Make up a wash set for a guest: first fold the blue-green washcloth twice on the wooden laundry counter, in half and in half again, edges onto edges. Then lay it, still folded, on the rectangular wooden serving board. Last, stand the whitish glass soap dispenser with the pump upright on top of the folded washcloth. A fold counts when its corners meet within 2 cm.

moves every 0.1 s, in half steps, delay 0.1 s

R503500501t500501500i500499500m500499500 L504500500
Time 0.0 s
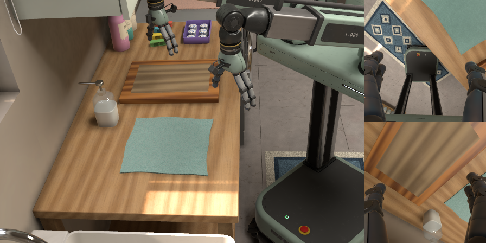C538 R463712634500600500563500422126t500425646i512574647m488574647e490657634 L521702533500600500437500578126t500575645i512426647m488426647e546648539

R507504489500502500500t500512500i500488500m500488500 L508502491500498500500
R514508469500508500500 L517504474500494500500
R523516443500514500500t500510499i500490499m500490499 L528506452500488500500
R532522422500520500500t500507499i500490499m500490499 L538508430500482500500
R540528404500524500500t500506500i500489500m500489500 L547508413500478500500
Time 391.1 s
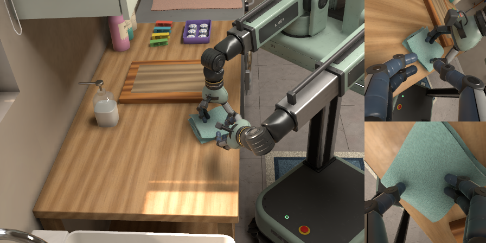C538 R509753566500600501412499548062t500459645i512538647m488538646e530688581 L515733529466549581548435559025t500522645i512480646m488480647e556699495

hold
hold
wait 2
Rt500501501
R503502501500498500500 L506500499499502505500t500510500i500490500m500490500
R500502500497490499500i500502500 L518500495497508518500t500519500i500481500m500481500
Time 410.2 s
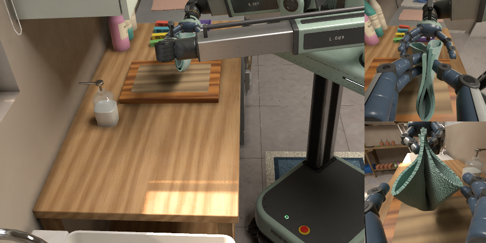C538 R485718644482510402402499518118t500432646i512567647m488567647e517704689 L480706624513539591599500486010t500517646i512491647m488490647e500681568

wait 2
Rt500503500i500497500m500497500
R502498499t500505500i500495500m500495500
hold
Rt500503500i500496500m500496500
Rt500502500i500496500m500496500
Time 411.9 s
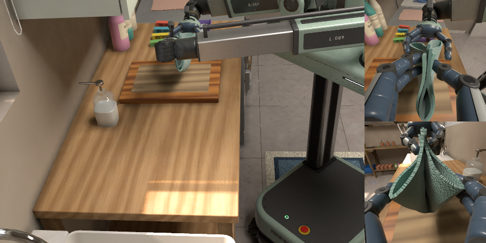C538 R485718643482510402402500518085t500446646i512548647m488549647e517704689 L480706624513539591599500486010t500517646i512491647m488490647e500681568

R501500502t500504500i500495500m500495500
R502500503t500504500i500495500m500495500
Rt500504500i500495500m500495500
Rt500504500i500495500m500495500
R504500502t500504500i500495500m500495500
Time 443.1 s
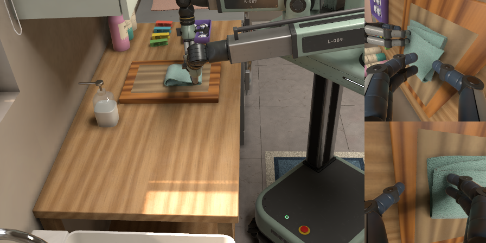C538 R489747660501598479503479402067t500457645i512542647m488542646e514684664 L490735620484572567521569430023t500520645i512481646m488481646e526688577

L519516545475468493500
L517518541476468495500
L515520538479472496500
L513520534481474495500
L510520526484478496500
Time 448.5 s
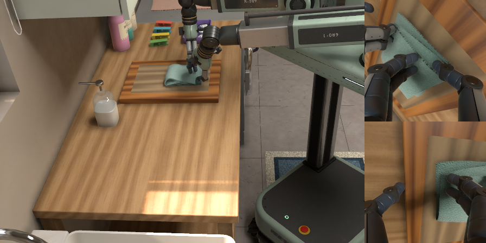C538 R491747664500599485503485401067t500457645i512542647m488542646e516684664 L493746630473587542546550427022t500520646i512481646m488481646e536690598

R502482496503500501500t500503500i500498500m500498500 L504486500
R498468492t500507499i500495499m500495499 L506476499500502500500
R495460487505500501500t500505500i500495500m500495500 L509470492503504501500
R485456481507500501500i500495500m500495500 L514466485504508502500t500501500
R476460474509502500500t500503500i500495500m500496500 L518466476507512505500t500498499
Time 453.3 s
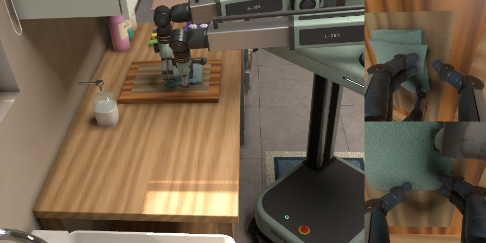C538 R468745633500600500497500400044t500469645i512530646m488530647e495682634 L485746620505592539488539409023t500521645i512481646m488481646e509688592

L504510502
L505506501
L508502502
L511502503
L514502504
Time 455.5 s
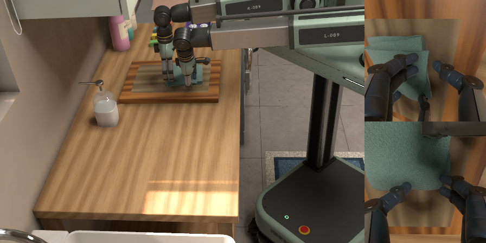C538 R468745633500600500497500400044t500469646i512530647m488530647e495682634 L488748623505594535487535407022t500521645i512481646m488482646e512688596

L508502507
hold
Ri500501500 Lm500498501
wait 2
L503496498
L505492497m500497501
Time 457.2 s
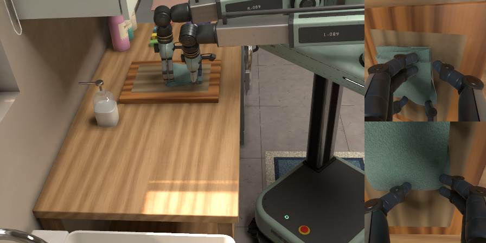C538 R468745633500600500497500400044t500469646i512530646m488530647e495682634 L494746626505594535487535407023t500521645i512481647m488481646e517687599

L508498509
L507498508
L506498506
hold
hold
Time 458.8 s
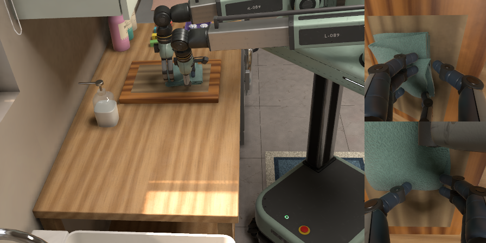C538 R468745633500600500497500400044t500470645i512530647m488530647e495682634 L486747624505592540488540409023t500521645i512481647m488481646e510688595

R503502498i500501500 L503506501i500500499
R506502499 L504504500
R508502498 L506502499
R509500500 L509502500
R509500500
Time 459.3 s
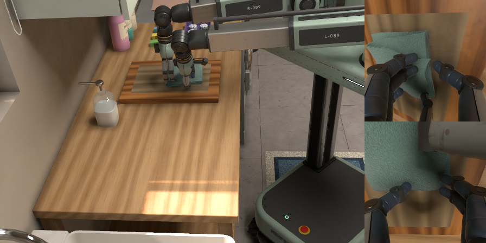C538 R468745633500600500497500400044t500469645i512530647m488530647e496682633 L487748624505592540488540409023t500521645i512481646m488481646e510689595

R509500500 L509502500
R511500499 L509500500m500499501
R511500499 L511500499
R511502499i500500501 L511500499
R511502499t500500501 L511502499
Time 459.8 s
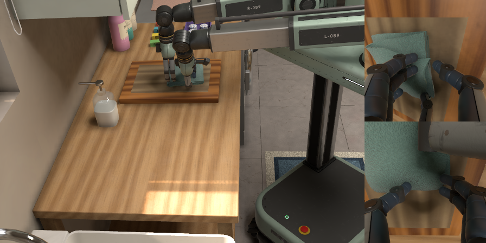C538 R470745633500600500497500400045t500469645i512531647m488530647e497682633 L488748624505592540488540409023t500521645i512481646m488481647e512689595

R511502499 L511502499
R511502499i500500499 L512502500
R509502500
hold
hold
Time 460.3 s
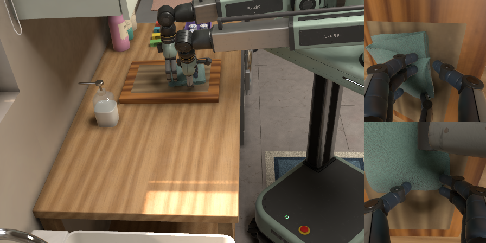C538 R471745633500600500497500400044t500469645i512530646m488530647e498682633 L490748624505592540488540409023t500521645i512481646m488481646e513689594

Rt500500499 Lm500501499
Ri500500501
hold
R502496499500496500500
R502488499498486501500
R499480498498476501500
R497474499498466501500
R492472498497462502500 Lm500501500
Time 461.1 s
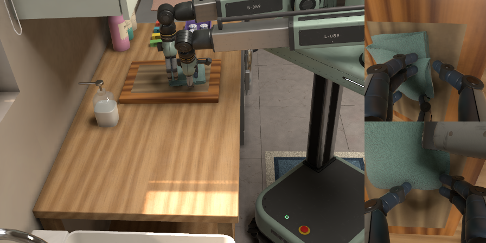C538 R471743633500600499509499400044t500469645i512530647m488530647e498680634 L490748624505592540488540409023t500521645i512481646m488481646e513689595

R487476498497458502500
R484484496496456500500
R478490494497456502500
R478496490497456502500
R479498484495456503500
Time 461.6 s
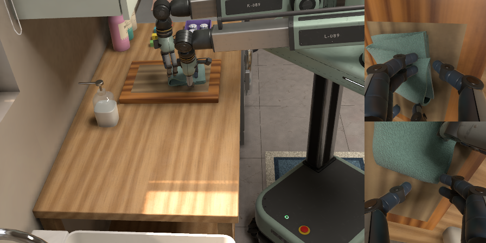C538 R467739632500600496539497408044t500469645i512530647m488530647e494677634 L490748624505592540488540409023t500521645i512481646m488481646e513689595

R481500479495454503500
R482502473496454505500
R485504469498454504500 Lm500501501
R488506470498456504500
R492508474496456505500
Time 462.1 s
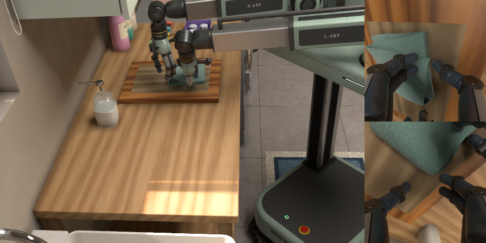C538 R463740626499600493567495426044t500469645i512530647m488530647e490678631 L490748624505592540488540409023t500521645i512481646m488481647e513689594

R497512479496454505500
R500516484496454505500
R502520487498458504500 Lm500500499
R503524489498464504500
R503526494499474503500
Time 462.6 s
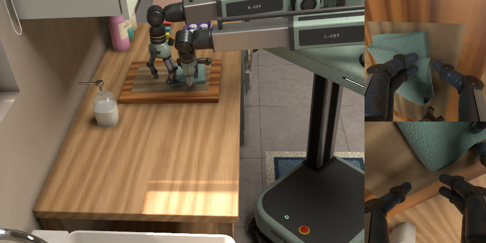C538 R462743623499600491587496450044t500469645i512530647m488530647e489681630 L490748624505592540488540409023t500521645i512481646m488481647e513689594

R503524498499484503500
R504520502
R504516502
R502512503 Lm500501500
R504508502
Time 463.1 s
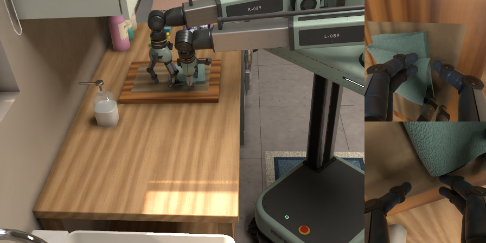C538 R462747623499600490590497457044t500469645i512530647m488530647e490684630 L490748624505592540488540409023t500521645i512481646m488481647e513689594

hold
R503502501
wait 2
R503502501 L502500499
R503504501
R501506502
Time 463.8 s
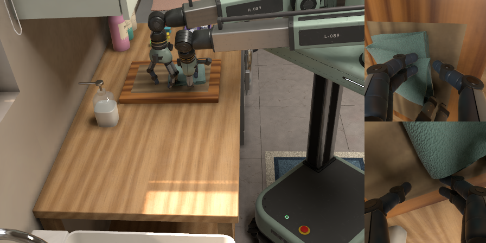C538 R462748623499600490590497457044t500469645i512530647m488530647e490685630 L490748624505592540488540409023t500521645i512481646m488481647e513689594

R502506499
R502504499 L504500500
Ri500500499 L506502499
R502502499 L509502500
L509502500
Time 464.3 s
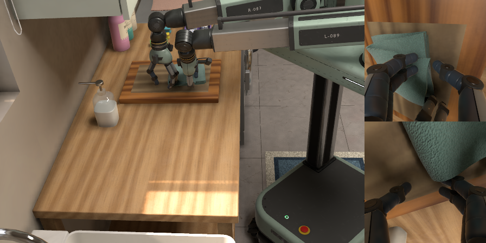C538 R462749623499600490590497457044t500469645i512530646m488530647e489685630 L490748624505592540488540409023t500521645i512481646m488481647e514689594

L512500500
L512500500
L513500502
L514500501
Ri500499501 L514502501
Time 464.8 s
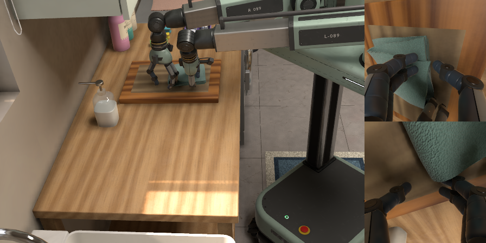C538 R462749623499600490590497457044t500469645i512530646m488530647e489685630 L492748624505592540488540409022t500521645i512481646m488481647e515689594

L514502501
L514502501
L514500501
L513500499
L512500500
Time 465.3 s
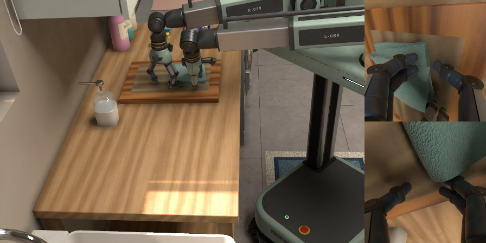C538 R462749623499600490590497457044t500469645i512530647m488530647e489685630 L494748624505592540488540409022t500521645i512481646m488482647e518689594

L512500500
hold
L507502501m500499500
L507502501
hold
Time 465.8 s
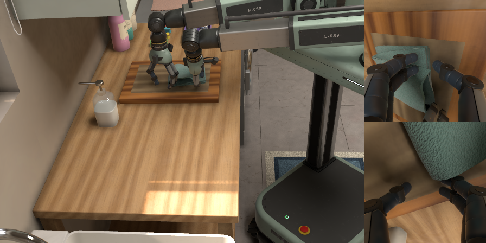C538 R462749623499600490590497457044t500469645i512530647m488530647e489685630 L496748624505592540488540409022t500521645i512481646m488482646e519689595

Ri500499499
hold
hold
L503498498500502500500t500504500i500496500m500494500
L503494498m500493500
Ri500499500 L502488496t500503500
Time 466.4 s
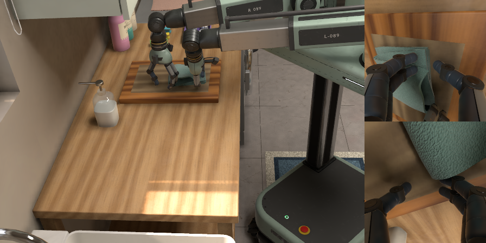C538 R462749623499600490590497457044t500469645i512530646m488530647e489685630 L496747624505592540488540409028t500523645i512478646m488478646e519689594

L501482495503500498500m500498500
L498478492508500498500m500501500
Ri500500501 L494478490511500499500
L483482491512500500500
L473488493511500499500
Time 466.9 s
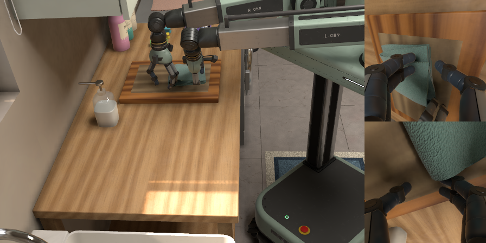C538 R462749623499600490590497457044t500469645i512530647m488530647e489685630 L495743623506589544488545411031t500524645i512477646m488476646e518686591

L463494496511500499500
L461496499
L466502501504500500500
L475506505
hold
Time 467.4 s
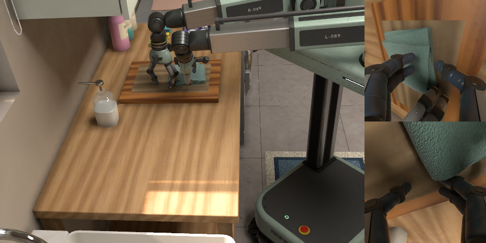C538 R462749623499600490590497457044t500469645i512530647m488530647e489685630 L487743623507587549488549414031t500524645i512477646m488476646e510687589

hold
hold
L502502499
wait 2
L508502498492500502500t500499500
Ri500500499 L512502498483498503500t500495499i500503500m500503500
L514506497479498503500t500499500i500500501m500501500
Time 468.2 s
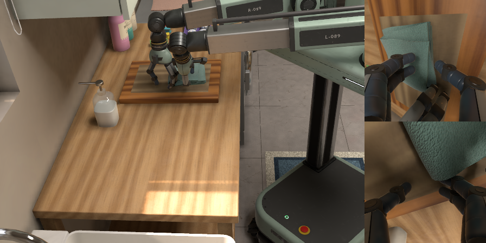C538 R462749623499600490590497457044t500469645i512530647m488530647e489685630 L487743623507588547488547413030t500524645i512477646m488477646e510687591

L514510497479500503500t500496499i500503500m500503500
L511516496483500503500t500499500i500503500m500503500
L508518498t500498500i500502500m500502500
L505518497494500501500t500500501i500502500m500502500
Ri500500501 L504516500t500498500i500502500
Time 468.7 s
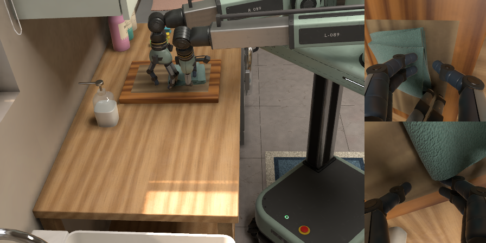C538 R462749623499600490590497457044t500469645i512530646m488530647e489685630 L489746622505593536488536408023t500520645i512480647m488480646e512687595

L504512500t500501500i500501500m500499500
Lt500501500m500500501
L506504499t500501500
L507502501m500501500
L510502501
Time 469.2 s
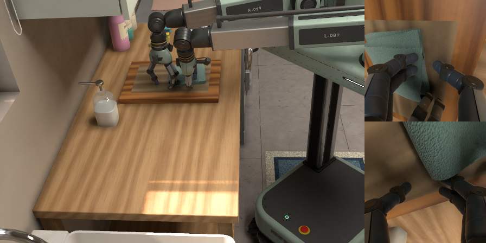C538 R462749623499600490590497457044t500469645i512530647m488530647e489685630 L489748621505593535488536407023t500520645i512481647m488481647e513688595

L510502501
L510502501
L510502501
L512502500
L514502501
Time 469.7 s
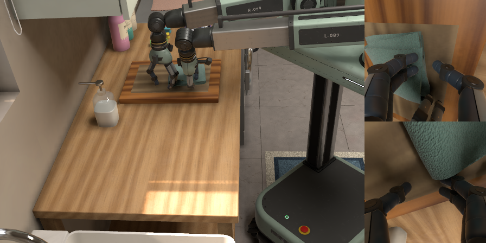C538 R462749623499600490590497457044t500469645i512530647m488530647e489685630 L490748622505593535488536407022t500520645i512481647m488481646e514688595

L514502501
L514502501
hold
Lm500499501
hold
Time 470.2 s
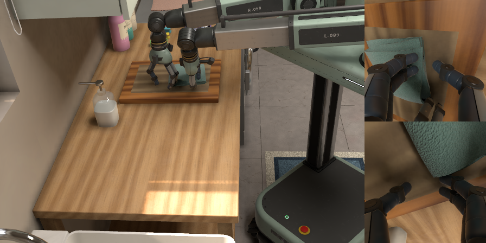C538 R462749623499600490590497457044t500469645i512530647m488530647e489685630 L492748622505593535488536407022t500520645i512481647m488482646e516688595

hold
L506500503
L509500504
L511500503
L511502503
L510502501
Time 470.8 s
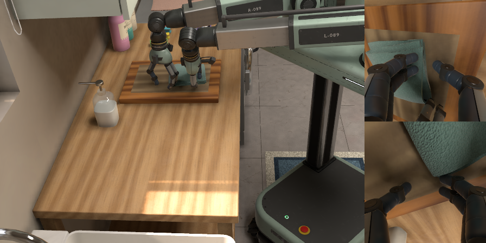C538 R462749623499600490590497457044t500469645i512530647m488530647e489685630 L493748622505593535488536407022t500520645i512481647m488481647e517688596

L510502501m500498500
L510502501
Ri500500499 L510502501
hold
hold
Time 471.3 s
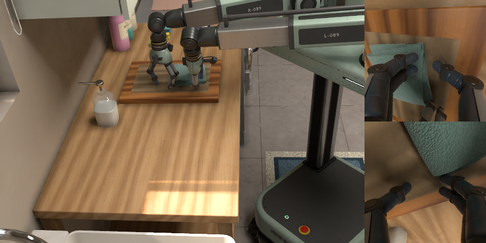C538 R462749623499600490590497457044t500469645i512530646m488530647e489685630 L495748623505593535488536407023t500520645i512481647m488480647e518688596

Ri500499500
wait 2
R503498498 Lm500500501
R503494498
R503490494i500499501
R501486490
R501478486 Lm500500499
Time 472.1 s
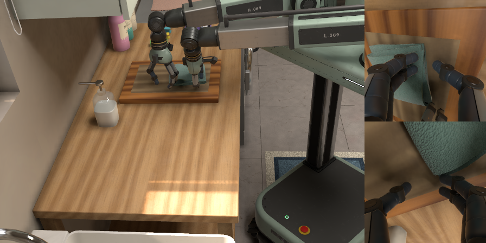C538 R462747623499600490590497457044t500469645i512530647m488530647e489684630 L495748623505593535488536407023t500520645i512481647m488481647e518688596

R499468487500502500500
R499452494500504500500
R500442504499508498500
R506436527499516498500 Lm500501500
R513442550499524498500i500501500
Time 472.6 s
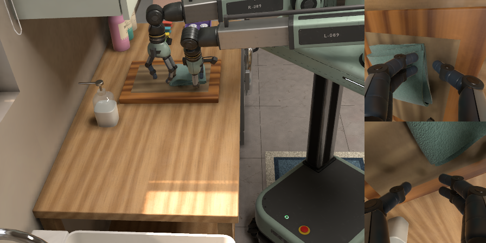C538 R461738622499599490588496453044t500469645i512529647m488530647e489676629 L495748623505593535488536407023t500520645i512481647m488480646e518688596

R522454575499530498500
R533470590500534496500
R540484599500538496500
R546492601500538496500
R544500590501536497500
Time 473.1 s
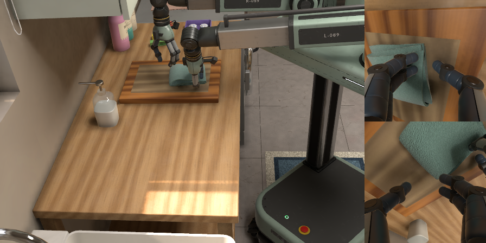C538 R467731640499599489574494433044t500469645i512530647m488530647e495671644 L495748623505593535488536407023t500520645i512481647m488481646e518688596

R540504574501532497500
R528506546
R516504523 Lm500501501
R507502508502504499500
Lm500502500
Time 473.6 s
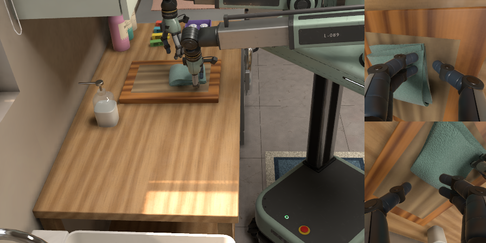C538 R473732650499599490563493423044t500469645i512530647m488530647e500672652 L495748623505593535488536407022t500520645i512481647m488481647e518688596

hold
hold
Lm500501500
R516506507496502498500
R537518525492510493500
R554532538489514488500
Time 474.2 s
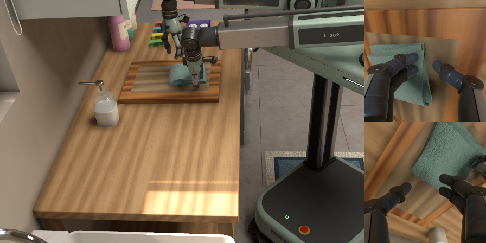C538 R474733652500599488561491422044t500469645i512530647m488530647e501672653 L495748623505593535488536407022t500520645i512481647m488481647e518688596

R559540542488518484500
R550546536490518483500 Lm500501499
R541550527492518482500
R530550520494514485500
R521544513
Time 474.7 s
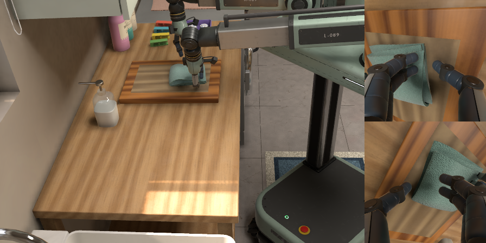C538 R484742659510598481549478416044t500469645i512530647m488530647e504681663 L495748623505593535488536407022t500520645i512481647m488481646e518688596

R513532506
R509524504
R506514503
R506510503
R508504502 Lm500501500
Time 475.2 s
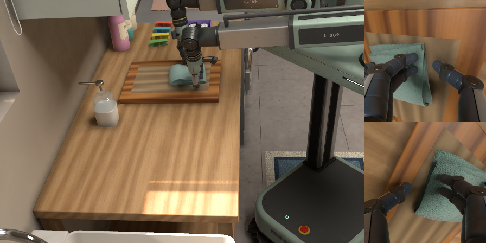C538 R486747660511597480548477415044t500469645i512530647m488530647e505685664 L495748623505593535488536407022t500520645i512481647m488481646e518688596

R510502501
R510500501
R510500501
R510500501
R511502503
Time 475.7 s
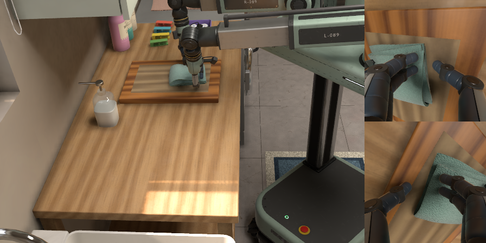C538 R487747660511597480548477415044t500469645i512530647m488530647e506685664 L495748623505593535488536407022t500520645i512481647m488481647e518688596

R511502503
R513502502
R510500501
hold
R505500501
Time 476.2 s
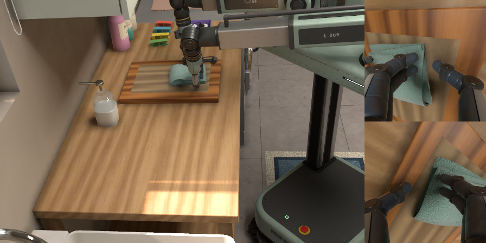C538 R489747661511597480548477415044t500469645i512530647m488530647e508685664 L495748623505593535488536407022t500520645i512481647m488481647e518688596

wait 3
R502498499 L504500500
hold
R502496499 L504498500
L503498501
R503496501 L502496499
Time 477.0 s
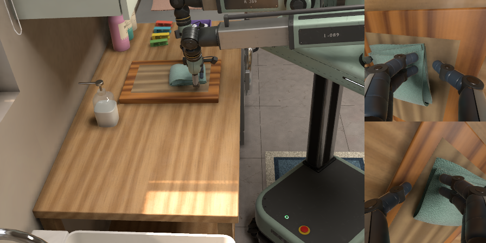C538 R489747661511597480548477415044t500469645i512530647m488530647e508685664 L495748623505593535488536407022t500520645i512481647m488481646e519688596

R503496501
R503494501 L502496499
R503494498
R503494498 L503496501
R503492498 L503494501m500499500
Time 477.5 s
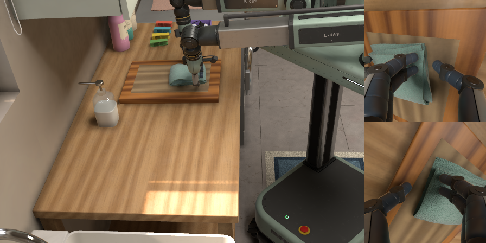C538 R489746661511597480548477415044t500469645i512530647m488530647e508684664 L495747623505594535488535407022t500520645i512481647m488481646e518687596

R503488501 L503490501
R503484501 L503488501
R503480501 L503484498
R502474499 L503480498
R502470499 L502476499
